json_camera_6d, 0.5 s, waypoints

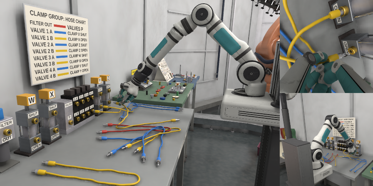R -114 59 1267, -57 78 27, 4 -30 95, 14, tips 0 -10 147, -20 7 93, 16 21 146, -6 8 146, 12 4 124. Base. Camera 393, 1 -98 -22
{"arm": {"position": [-0.114, 0.059, 1.267], "rotation": [-0.819, -0.556, -0.141, 0.040, -0.301, 0.953], "gripper": 0.014, "thumb": [0.000, -0.010, 0.147], "index": [-0.020, 0.007, 0.093], "middle": [0.016, 0.021, 0.146], "ring": [-0.006, 0.008, 0.146], "little": [0.012, 0.004, 0.124]}, "base": [0.000, 0.000, 0.000]}

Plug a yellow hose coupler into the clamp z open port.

{"arm": {"position": [-0.112, 0.056, 1.286], "rotation": [-0.811, -0.539, -0.228, 0.002, -0.391, 0.920], "gripper": 0.000, "thumb": [0.000, -0.005, 0.144], "index": [-0.020, 0.007, 0.094], "middle": [0.016, 0.021, 0.146], "ring": [-0.003, 0.005, 0.144], "little": [0.013, 0.004, 0.124]}, "base": [0.000, 0.000, 0.000]}
